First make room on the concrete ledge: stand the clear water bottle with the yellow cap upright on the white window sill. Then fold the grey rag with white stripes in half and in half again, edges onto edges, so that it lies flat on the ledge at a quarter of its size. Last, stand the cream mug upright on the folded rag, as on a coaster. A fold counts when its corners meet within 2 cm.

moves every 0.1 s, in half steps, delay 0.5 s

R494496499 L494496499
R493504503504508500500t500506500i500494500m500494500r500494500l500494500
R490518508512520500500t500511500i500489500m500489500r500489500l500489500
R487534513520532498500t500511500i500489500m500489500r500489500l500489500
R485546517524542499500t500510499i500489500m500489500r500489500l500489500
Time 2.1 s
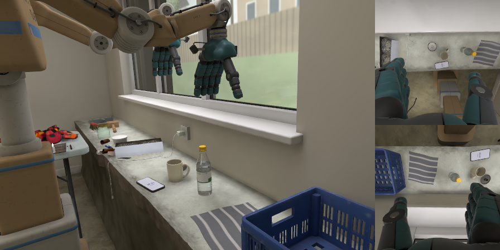C513 R528523487500600500452500588156t500404681i543593684m514593684r486593684l457593684e460474440 L480504573500600500548500412156t500597680i543407683m514407683r486407683l457407683e403467553

R483548520528548501500t500509499i500489500m500489500r500489500l500489500
R480546521531548503500t500510499i500490499m500490499r500490499l500490499
R478542520530548505500t500510499i500490499m500490499r500490499l500490499
R478538517530548509500t500510500i500489500m500489500r500489500l500489500
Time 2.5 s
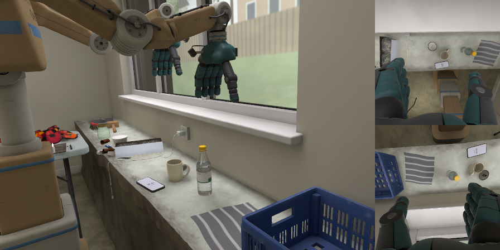C513 R527527489501600508465493593144t500413681i543583684m514583684r486583684l457583684e458478437 L480503573500600500548500412156t500597680i543407683m514407683r486407683l457407683e403467553

R476530516531548510500t500511500i500488500m500488500r500488500l500488500
R474526512532548513500t500511500i500495500m500495500r500495500l500495500
R472524511531546515500t500510500i500495500m500495500r500495500l500495500
R473518509532546517500t500501500i500498500m500498500r500498500l500498500
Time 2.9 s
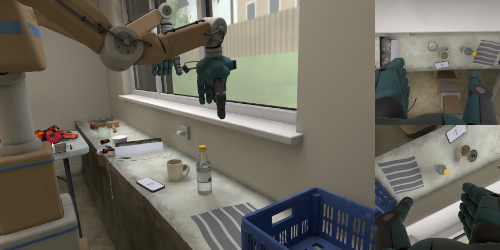C513 R524538494505596528501472596120t500424681i543570683m514570683r486570683l457570683e451488429 L480503573500600500548500412156t500597680i543407683m514407683r486407683l457407683e403467553

R472514506531546519500t500507500i500494500m500494500r500494500l500494500
R474510505531544522500t500504500i500498500m500498500r500498500l500498500
R472506504533542523500t500507500i500498500m500498500r500498500l500498500
R473504502533542523500t500514499i500494500m500494500r500494500l500494500
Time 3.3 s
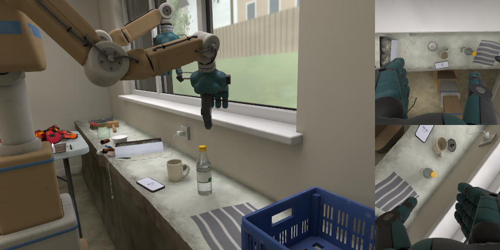C513 R518545498511587549542452577098t500436681i543560684m514560684r486560684l457560684e442498422 L480503573500600500548500412156t500597680i543407683m514407683r486407683l457407683e404467553

R472500499532542524500t500500499i500501500m500501500r500501500l500501500
R472496497531542526500t500497500i500501500m500501500r500501500l500501500
R473494495533540527500i500503500m500503500r500503500l500503500
R474490493534538528500
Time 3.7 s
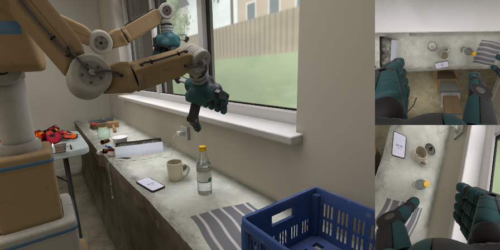C513 R514547499515577562569447549092t500439681i543557684m514557684r486557684l457557684e432504414 L480503573500600500548500412156t500597680i543407683m514407683r486407683l457407683e404467553

R473486490534538528500
R474486489533538530500t500499500
R475484487533536530500
R476482485533534530500
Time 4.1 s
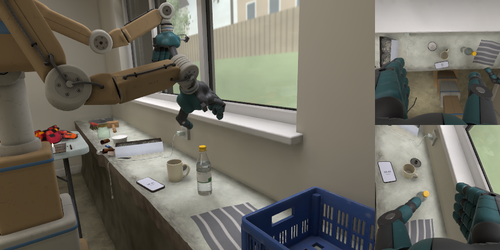C513 R508547499523564573589456511089t500441680i543557684m514557684r486557684l457557684e421510407 L480503573500600500548500412156t500597680i543407683m514407683r486407683l457407683e404466553

R478484486531528526500
R485486491523522519500
R489490495513514510500 L497498501
R494494499505504503500
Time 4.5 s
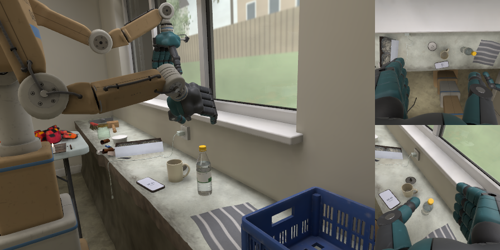C513 R504544496532551580595479475091t500440681i543557684m514557684r486557684l457557684e410513402 L480503573500600500548500412156t500597680i543407683m514407683r486407683l457407683e404466553

R497498501
hold
hold
R496496500
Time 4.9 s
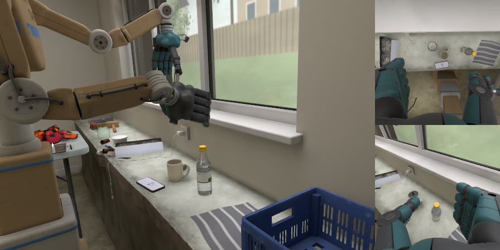C513 R501541494539542582590500457091t500440681i543557684m514557684r486557684l457557684e402514399 L480504573500600500548500412156t500597680i543407683m514407683r486407683l457407683e404466553

hold
R493494500
R493494500
R494494501
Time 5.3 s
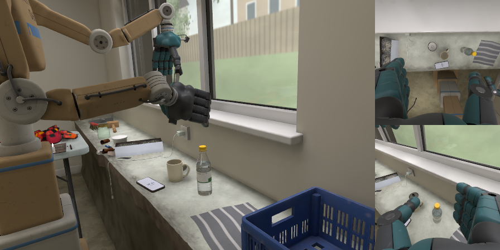C513 R501542494538542582591500457091t500440681i543557684m514557684r486557684l457557684e402514399 L480504573500600500548500412156t500597680i543407683m514407683r486407683l457407683e404466553

hold
R497496501
hold
R497498501 L496498500
R497506501e509508505 L496506500e506498501
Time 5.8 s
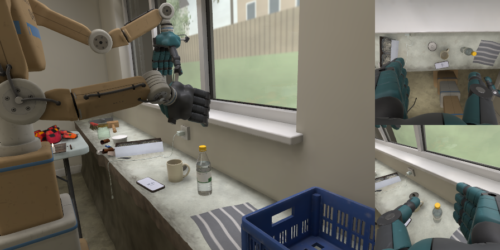C513 R500541494538542582591500457091t500440681i543557684m514557684r486557684l457557684e401514399 L480504573500600500548500412156t500597680i543407683m514407683r486407683l457407683e404466553

R497516501e509520505 L496516500e506510501
R496528500e509532505 L496528500e506520501
R497534501e509538505 L496534500e506528501
R497542501e509542505 L496544500e504534500
R497550501e507542507 L496550500e503538499
R498548499e507540507 L496548500e504534500
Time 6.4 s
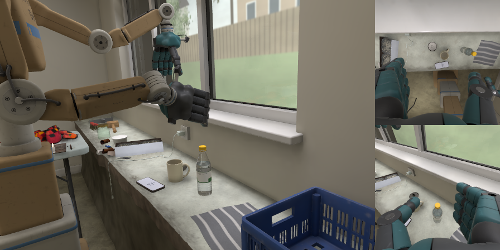C513 R500544494539542582591500457091t500440681i543557684m514557684r486557684l457557684e401517399 L480506573500600500548500412156t500597680i543407683m514407683r486407683l457407683e404468553

R498538499e509540505 L496538500e506530501
R497532501e509540505 L496534500e506528501
R497536501e509540505 L496536500e506530501
R497538501e509540505 L496540500e506532501
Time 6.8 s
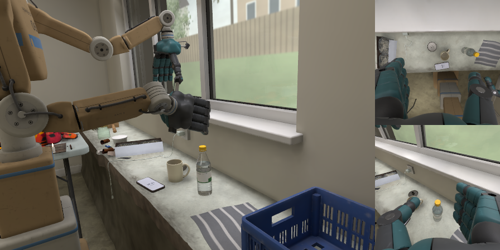C513 R500552494538542582591500458091t500440681i543557684m514557684r486557684l457557684e401526399 L480514573500600500548500412156t500597680i543407683m514407683r486407683l457407683e404478553

R497540501e509540505 L496540500e506532501
R497538501e509540505 L496538500e506530501
R498534499e509540505 L497534501e506530501
R498534499e509540505 L497536501e506530501
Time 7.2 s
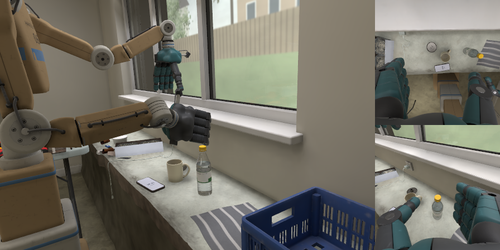C513 R500562494539542582591500457091t500440681i543557684m514557684r486557684l457557684e401535399 L480524573500600500548500412156t500597680i543407683m514407683r486407683l457407683e404487553

R496538500e509540505 L496538500e506530501
R497536501e509540505 L496536500e506530501
R497538501e509540505 L498540499e506532501
R497538501e509540505 L498540499e506532501
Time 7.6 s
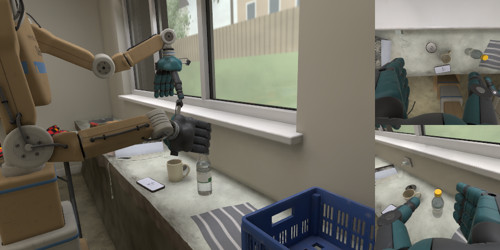C513 R500572494539542582590500457091t500440681i543557684m514557684r486557684l457557684e401544399 L480534573500600500548500412156t500597680i543407683m514407683r486407683l457407683e404496553

R497538501e507540504 L497536501e506532501
R498538499e507540504 L497538501e506532501
R498536499e507540504 L496538500e506532501
R497536501e507540504 L496540500e506532501
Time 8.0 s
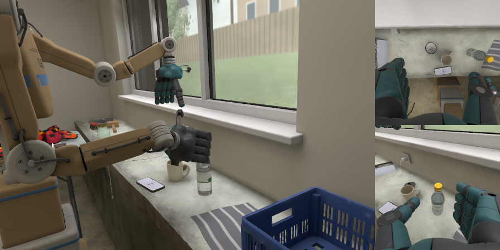C513 R500580494539542582591500457091t500440681i543557684m514557684r486557684l457557684e401553399 L480542573500600500548500412156t500597680i543407683m514407683r486407683l457407683e404505553

R497532501e509540505 L496538500e506530501
R497528501e508540503 L496534500e508528503
R498520499e508536503 L496524500e510522504
R498510499e510520504 L497510501500500500500e508506503
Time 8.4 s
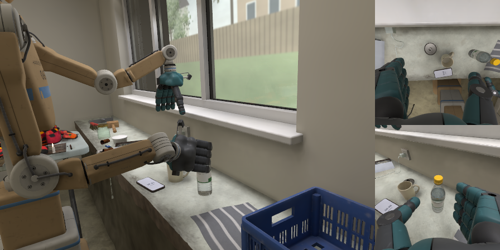C513 R500590494539542582590500457091t500440681i543557684m514557684r486557684l457557684e401562399 L480553573500600500548500412156t500597680i543407683m514407683r486407683l457407683e404514553

hold
R497496501
hold
hold
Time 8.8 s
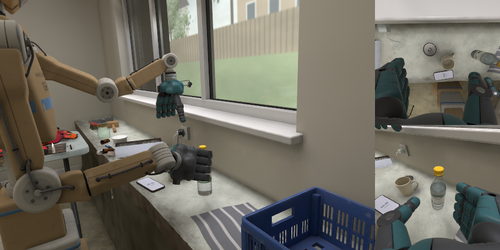C513 R500596494539542582590500457091t500440681i543557684m514557684r486557684l457557684e402570399 L480560573500600500548500412156t500597680i543407683m514407683r486407683l457407683e404523553

hold
R505506515
R512516531t500505500i500498500m500498500r500498500l500498500
R516520538t500502500 L496498500
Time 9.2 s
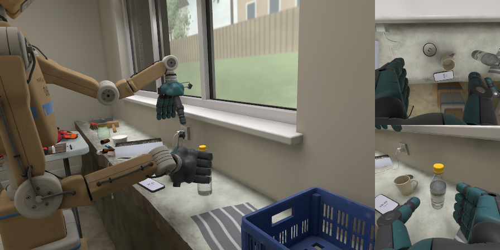C513 R500597494538542582591500458091t500440681i543557684m514557684r486557684l457557684e402571399 L480561574500600500548500412156t500597680i543407683m514407683r486407683l457407683e404523553

R518520539t500504500
R518518539t500512499i500494500m500494500r500494500l500494500
R516520538498502499500t500502500i500499500m500499500r500499500l500499500
R516520538t500509500i500495500m500495500r500495500l500495500
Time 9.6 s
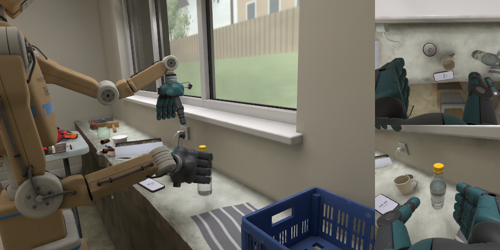C513 R502599497538542582591500458091t500440681i543557684m514557684r486557684l457557684e403571402 L480561573500600500548500412156t500597680i543407683m514407683r486407683l457407683e404523553

R516518538t500496500i500501500m500501500r500501500l500501500
R517516534t500496500i500501500m500501500r500501500l500501500
R511514528i500501500m500501500r500501500l500501500
R505506515
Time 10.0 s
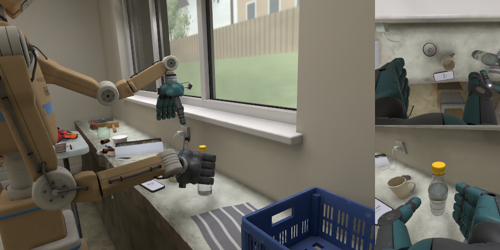C513 R506604506539542582590500457080t500447680i543553684m514553684r486553684l457553684e408570410 L480561574500600500548500412156t500597680i543407683m514407683r486407683l457407683e404524553

hold
R498496499
hold
Rt500503500i500497500m500497500r500497500l500497500 L498498499
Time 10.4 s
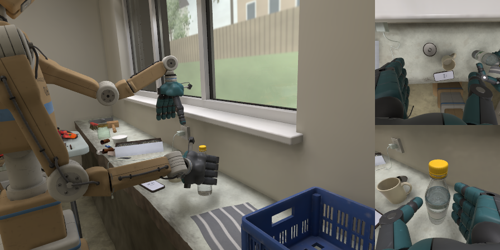C513 R510609513539542582590500457081t500446680i543553684m514553684r486553684l457553684e413569417 L480561574500600500548500412156t500597680i543407683m514407683r486407683l457407683e404524553

Rt500508500i500492500m500492500r500492500l500492500
Rt500512500i500488500m500488500r500488500l500488500
Rt500512500i500488500m500488500r500488500l500488500
Rt500512500i500488500m500488500r500488500l500488500
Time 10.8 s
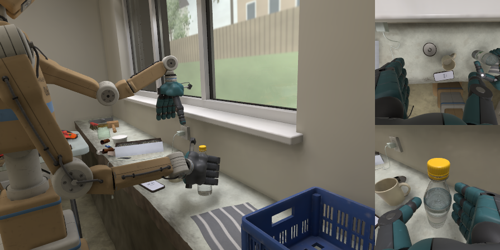C513 R510609514539542582590500457083t500444680i543553684m514553684r486553684l457553684e413569417 L480561573500600500548500412156t500597680i543407683m514407683r486407683l457407683e404524553

Rt500502500i500499500m500499500r500499500l500499500
Rt500506498i500499499m500499499r500499499l500499499
Rt500514497i500496499m500496499r500496499l500496499
Rt500519495i500493498m500493498r500492498l500493498
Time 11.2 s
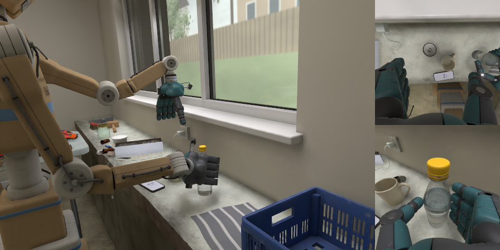C513 R510609514539543582590500457064t500453680i543542684m514542684r486542684l457542684e414569418 L480561574500600500548500412156t500597680i543407683m514407683r486407683l457407683e404524553

hold
Rt500519496i500490498m500490498r500489498l500489498
Rr500489498
hold
